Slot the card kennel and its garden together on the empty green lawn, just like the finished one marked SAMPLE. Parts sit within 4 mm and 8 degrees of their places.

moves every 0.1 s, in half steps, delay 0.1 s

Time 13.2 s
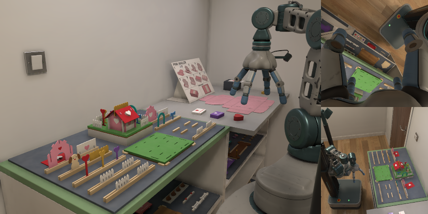C516 R586557483500600500431500428161t500407658i593500658m500593658r407500658e607501421

hold
R500494500
R500480500e500480500
R500464500e502464500
R500452500e506456500
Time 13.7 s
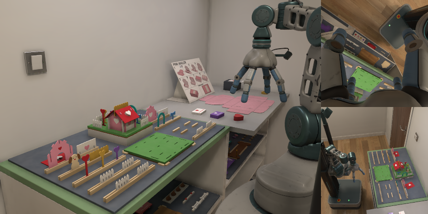C516 R586554483500600500431500428161t500407658i593500658m500593658r407500658e607499421

R500448500e506454500
R500454500e498454500
R500466500e492464500
Re496482499
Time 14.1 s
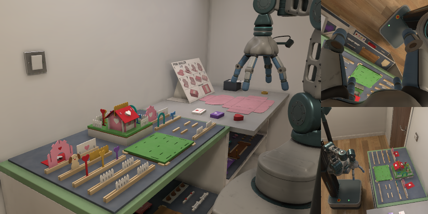C516 R586543483500600500431500428161t500407658i593500658m500593658r407500658e607487421

hold
hold
hold
hold
B500500498
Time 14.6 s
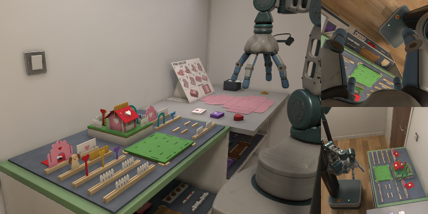C516 R586543483500600500431500428161t500407658i593500658m500593658r407500658e607487421

B500500491
B500500481
B500500471
B500500462
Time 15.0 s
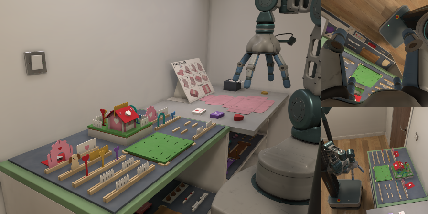C516 R588543483500600500429500430161t500407658i593500658m500593658r407500658e608487421

B500500454
R502500500 B500500447
B500500440
B500500434
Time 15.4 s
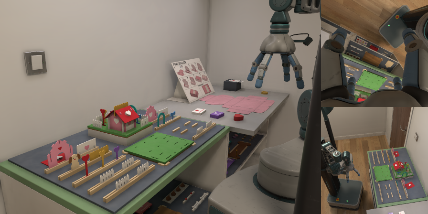C516 R602543482500600500420500440161t500407658i593500658m500593658r407500658e612487417

B500500429
B500500425
B500500422
B500500420
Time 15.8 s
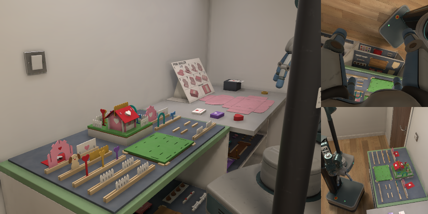C516 R625543475500600500408500461161t500407658i593500658m500593658r407500658e620487410

B500500419
R500498500 B500500420
B500500422
B500500425
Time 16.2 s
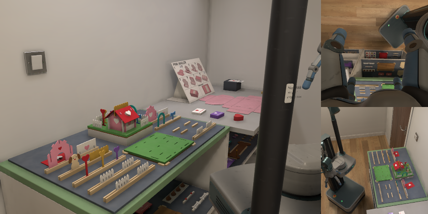C516 R645543464500600500401500485161t500407658i593500658m500593658r407500658e624487401

B500500429
B500500435
B500500441
B500500448
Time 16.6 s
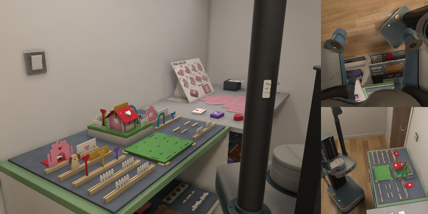C516 R660543450500600500400500506161t500407658i593500658m500593658r407500658e627487393

B500500456
B500500465
R498500500 B500500474
B500500483
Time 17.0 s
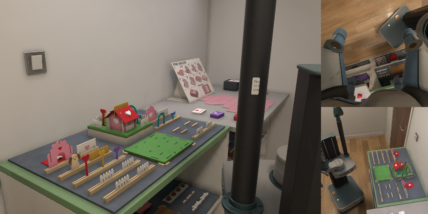C516 R668543440500600500402500519161t500407658i593500658m500593658r407500658e627487389

R499500502 B500500492
B507500498
B521500501
B536500501
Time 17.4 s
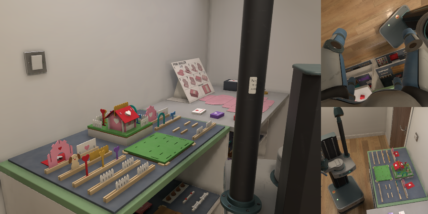C516 R669543440500600500402500521161t500407658i593500658m500593658r407500658e628487392

B546500501
B550500500
B547500500
B539500500
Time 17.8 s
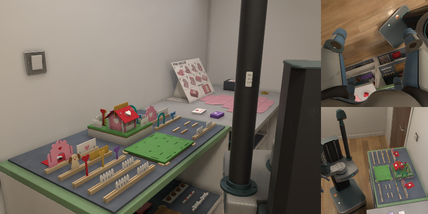C516 R673543461500600500402500521161t500407658i593500658m500593658r407500658e632487412

B525500500
B510500501
B501500506
B499500514
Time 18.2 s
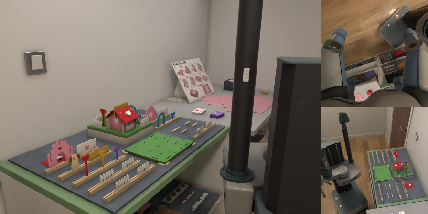C516 R675543470500600500402500521161t500407658i593500658m500593658r407500658e634487419

B500500523
B500500532
B499500539
B499500546
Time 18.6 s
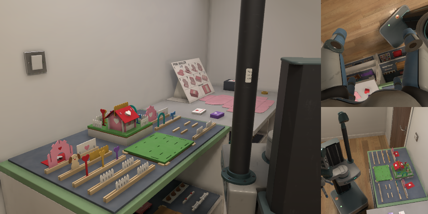C516 R672543474500600500401500514161t500407658i593500658m500593658r407500658e634487421

B500500553
R499500502 B500500559
B500500565
B500500569
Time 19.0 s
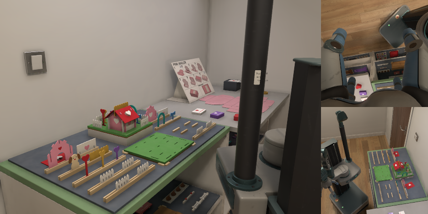C516 R660543487500600500400500496161t500407658i593500658m500593658r407500658e632487429

B500500574
B500500577
B500500580
B500500581
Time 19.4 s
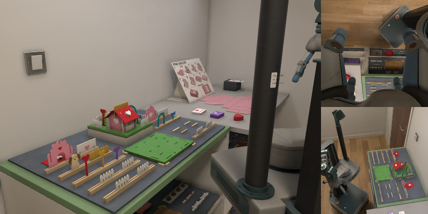C516 R642543500500600500404500473161t500407658i593500658m500593658r407500658e628487438

B500500581
R498500500 B500500581
B500500580
B500500578
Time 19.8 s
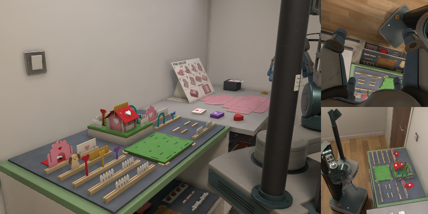C516 R619543510500600500413500450161t500407658i593500658m500593658r407500658e621487445

B500500575
B500500571
B500500566
B500500561
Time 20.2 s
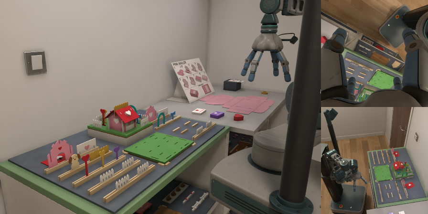C516 R598543513500600500426500432161t500407658i593500658m500593658r407500658e614487451

B500500555
R502500500 B500500547
B500500540
B500500532
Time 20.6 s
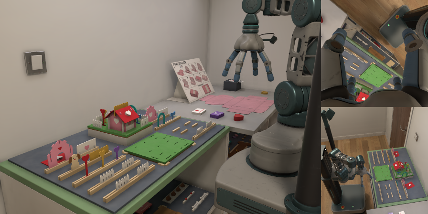C516 R584543513500600500437500422161t500407658i593500658m500593658r407500658e610487453

B500500525
B500500516
R502500501 B500500508
B506500501
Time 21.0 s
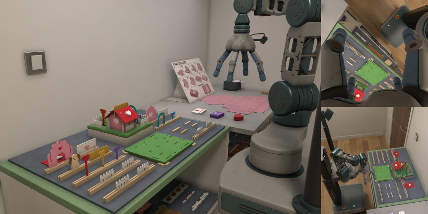C516 R576543511500600500444500417161t500407658i593500658m500593658r407500658e607487454

B520500499
R494500501 B535500499
B543500500
B543500500
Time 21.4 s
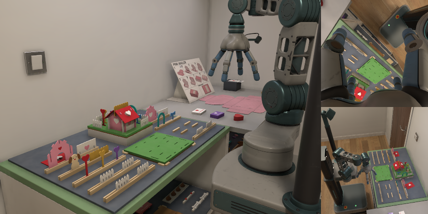C516 R570543516500600500444500417161t500407658i593500658m500593658r407500658e600487459

B534500500
B519500500
hold
hold
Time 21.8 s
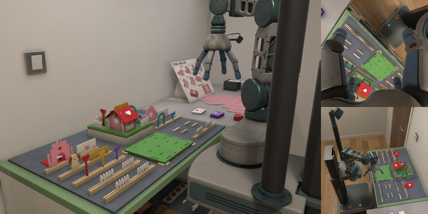C516 R557543525500600500444500417161t500407658i593500658m500593658r407500658e588487467

hold
hold
hold
hold
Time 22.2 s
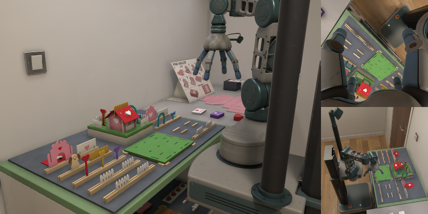C516 R557543524500600500444500417161t500407658i593500658m500593658r407500658e588487467

hold
R499500502t500501500i499500500m500499500r501500500
R498504509500504500500t500512500i488500500m500488500r512500500e469504483
R492512510500508500500e430512462
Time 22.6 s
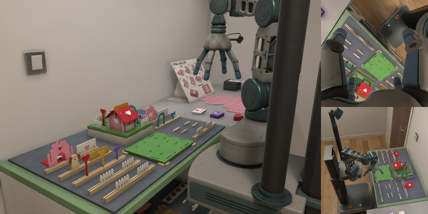C516 R557543525500600500444500417161t500408658i592500658m500592658r408500658e586487466

R485516504500512500500t500511499i489500499m500489499r511500499e407518450
R486516502501518498500t500511499i490500499m500490499r510500499e393518447
R492514502501522498500t500512500i489500500m500489500r511500500e387520453
R493514498501522498500t500513500i488500500m500488500r512500500e413514467
